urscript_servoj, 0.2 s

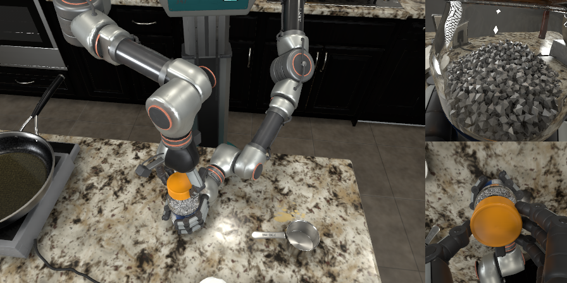R joints 87 11 -95 64 90 -83 -168, 714 -93 169, 0 0 -100, -75 -66 0, 58, tips 0 -38 144, 23 33 146, 0 38 147, -23 26 146. L joints 48 1 -69 38 -142 -16 -79, 747 -119 50, 76 -64 -9, -64 -77 0, 24, tips 0 28 143, 23 -15 144, 0 -14 145, -23 -18 144. Torso joints 860. Base. Camera 1130 -47 757, -68 4 -73, 6 100 0
servoj([1.5161, 0.1842, -1.6643, 1.1127, 1.5680, -1.4556, -2.9298]) # right
rq_move(138) # right
set_thumb([0.000, -0.038, 0.144]) # right
set_index([0.023, 0.033, 0.146]) # right
set_middle([0.000, 0.038, 0.147]) # right
set_ring([-0.023, 0.026, 0.146]) # right
servoj([0.8456, 0.0172, -1.2040, 0.6560, -2.4843, -0.2877, -1.3865]) # left
rq_move(206) # left
set_thumb([0.000, 0.028, 0.143]) # left
set_index([0.023, -0.015, 0.144]) # left
set_middle([0.000, -0.014, 0.145]) # left
set_ring([-0.023, -0.018, 0.144]) # left
set_torso([0.860])
set_base([0.000, 0.000, 0.0000])

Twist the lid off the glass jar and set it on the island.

servoj([1.5202, 0.1855, -1.6623, 1.1134, 1.5683, -1.4598, -2.9247]) # right
rq_move(168) # right
set_thumb([0.000, -0.006, 0.135]) # right
set_index([0.023, 0.012, 0.141]) # right
set_middle([0.000, 0.014, 0.142]) # right
set_ring([-0.023, 0.016, 0.144]) # right
servoj([0.8434, 0.0190, -1.2050, 0.6565, -2.4862, -0.2967, -1.3850]) # left
rq_move(237) # left
set_thumb([0.000, 0.000, 0.132]) # left
set_index([0.023, -0.006, 0.141]) # left
set_middle([0.000, 0.001, 0.140]) # left
set_ring([-0.023, -0.006, 0.141]) # left
set_base([0.000, 0.000, 0.0003])
